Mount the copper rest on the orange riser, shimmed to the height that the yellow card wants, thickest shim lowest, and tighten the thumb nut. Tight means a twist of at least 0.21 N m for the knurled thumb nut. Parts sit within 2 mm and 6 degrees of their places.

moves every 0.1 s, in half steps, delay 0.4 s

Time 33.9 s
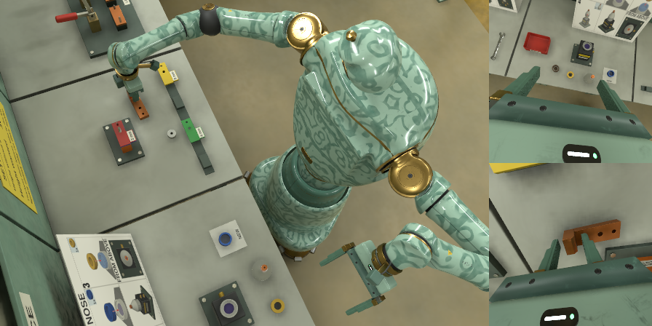C568 R442842442500600501549501413042e504787479 L579766278443576469457505590110e678748284

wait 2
R500472500
R502442498500494500500
R506418488500472500500e492478500
R510410480500444500500
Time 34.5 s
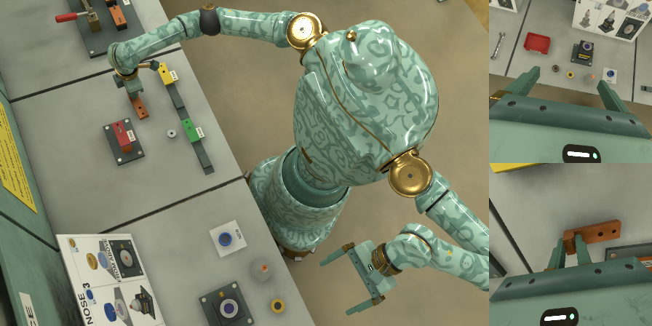C568 R442842442500600501549501413020e504787479 L579766278443576469457505590110e678748284

R509422470498424500500
R509436466498412500500
R509444464500408498500
R511446462500408500500
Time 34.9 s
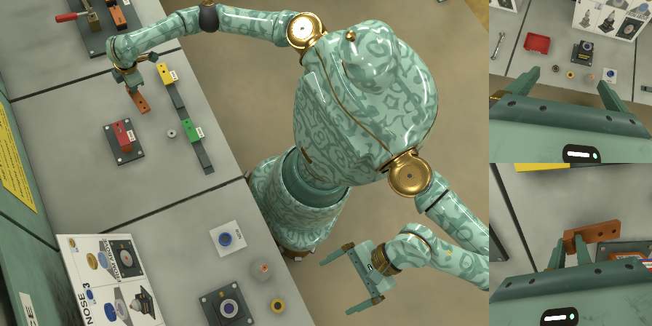C568 R443830441500600502562502422020e503784480 L579766278443576469457505590110e678748284

R513458456498408500500
R515470452498408498500
R517482446500406498500e491498466
R517492442500408500500e491496468
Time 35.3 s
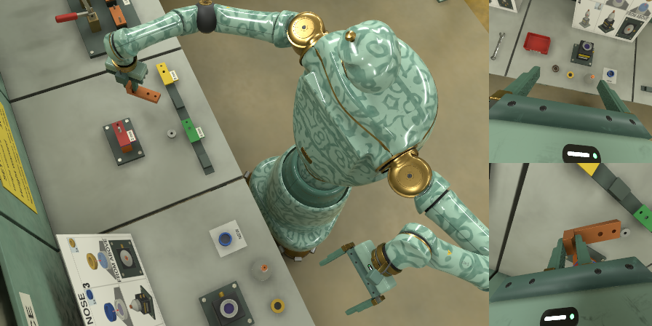C568 R444817434500600502597501477020e500780476 L579766278443576469457505590110e678748284

R519496442500410500500e493494470
R519494442500410500500e493496464
R519494442500408498500e495498462
R519496442500408498500e495500460
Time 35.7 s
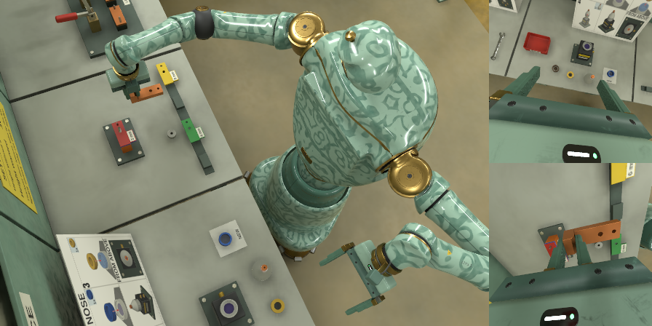C568 R447813424500600501592500539020e498780470 L579766278443576469457505590110e678748284

R519494442500410500500e495496462
R517496444502410500500e497496456
R505500440502412500500e499494444
R487504438500424500500e502498432
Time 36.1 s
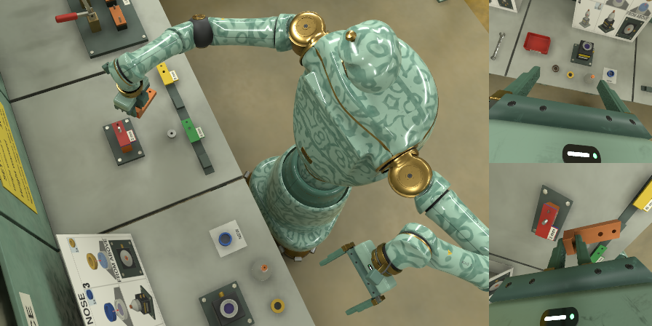C568 R451813409500600501536500593020e496779462 L579766278443576469457505590110e678748284

R473508455500456500500e505500436
R469510475e507498450
R480502492e503496474
R494496500e502498492
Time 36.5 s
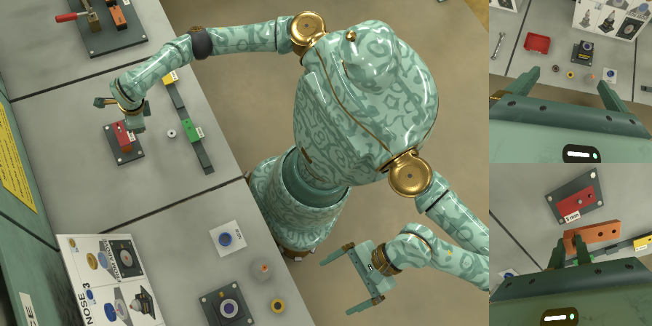C568 R453813397500600500476500597020e496779451 L579766278443576469457505590110e678748284

Re502500500
R502496502502500502500
hold
hold
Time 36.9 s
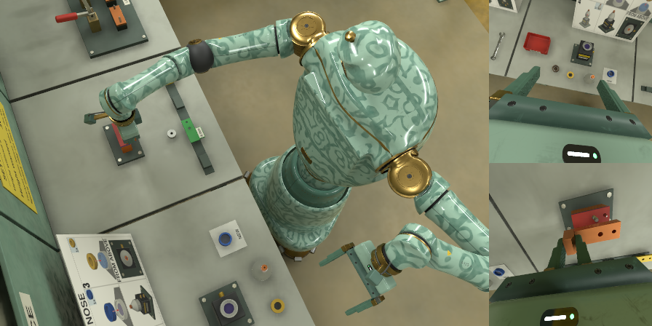C568 R447816390501600500457500590020e496779440 L579766278443576469457505590110e678748284

hold
R500494500
hold
hold
hold
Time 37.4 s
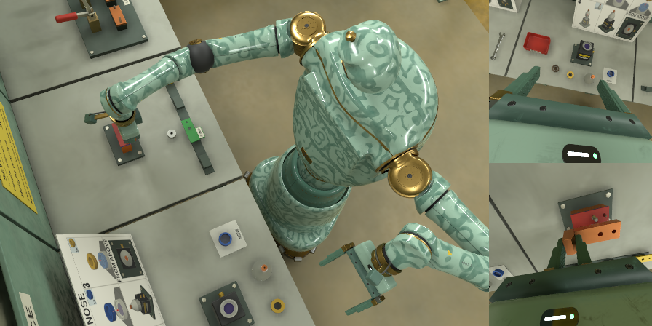C568 R447816391500600500457500590020e496779440 L579766278443576469457505590110e678748284

R500496500
R496498500
R494500498502500502500
R494500496
R494498496
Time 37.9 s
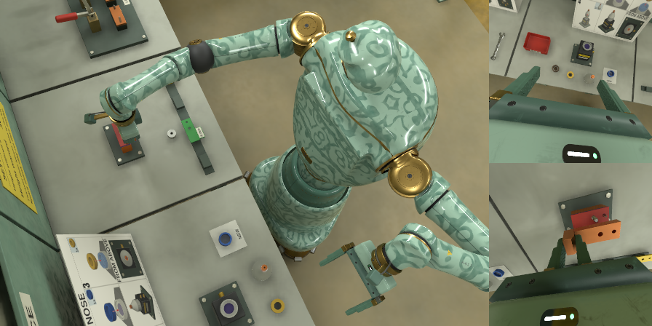C568 R447816390500600500457500590020e496779440 L579766278443576469457505590110e678748284

R494498498
R494498498
R492500498
R492500498
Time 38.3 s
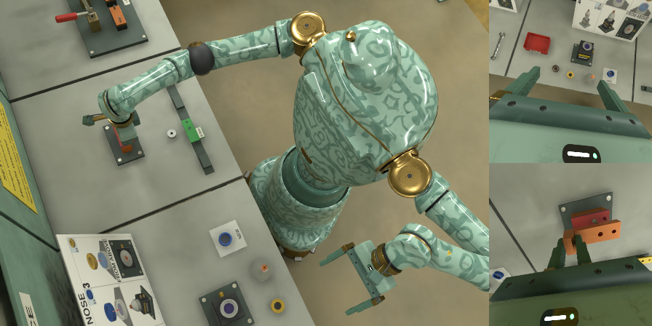C568 R445817390499600501457499590020e496779438 L579766278443576469457505590110e678748284

R494498498
R496498498
R500500500
R502502502
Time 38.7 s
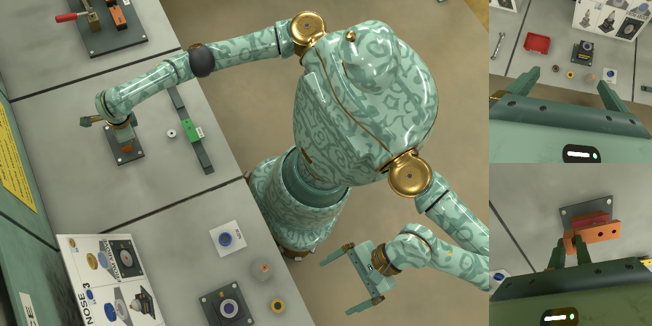C568 R444818389499600501457499590020e497778436 L579766278443576469457505590110e678748284

R502502504
R502502502
R502502500
R502502500
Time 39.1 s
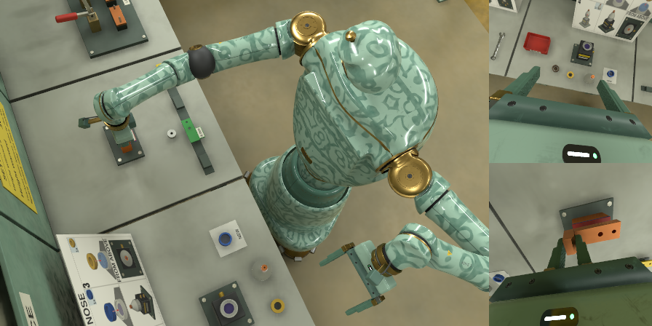C568 R443819389499600501457499590020e497778434 L579766278443576469457505590110e678748284

R502504500
R500504500
R500504502
R502504500
